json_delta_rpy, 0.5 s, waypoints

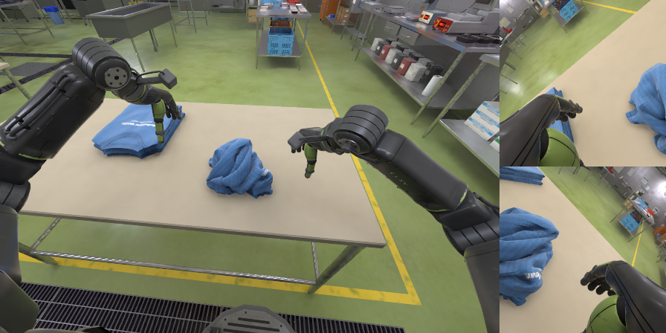R 500 -99 962, 8 3 -100, 95 30 9, 78, tips 15 0 125, 21 93 126, 4 93 125, -12 93 122, -28 93 108. L 536 283 1025, 0 0 -100, -100 0 0, 96, tips 15 12 123, 21 -106 124, 4 -106 125, -13 -107 122, -28 -104 102. Base. Head 6 46. Camera 103 9 1334, 69 7 -72, 10 -100 0

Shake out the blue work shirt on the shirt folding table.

{"right": {"position": {"x": 4.1, "y": 64.6, "z": -60.4}, "rotation": {"roll": 0.6, "pitch": -2.7, "yaw": 10.1}, "grip": 0.66, "thumb": {"thumb_x": 0.0, "thumb_y": 6.4, "thumb_z": 0.0}, "index": {"index_x": 0.0, "index_y": -7.8, "index_z": 0.0}, "middle": {"middle_x": 0.0, "middle_y": -8.9, "middle_z": 0.0}, "ring": {"ring_x": 0.0, "ring_y": -9.2, "ring_z": 0.0}, "little": {"little_x": 0.2, "little_y": -7.0, "little_z": 1.3}}, "left": {"position": {"x": -0.1, "y": 0.1, "z": 0.1}}, "head": {"pan": 0.1, "tilt": 0.1}}
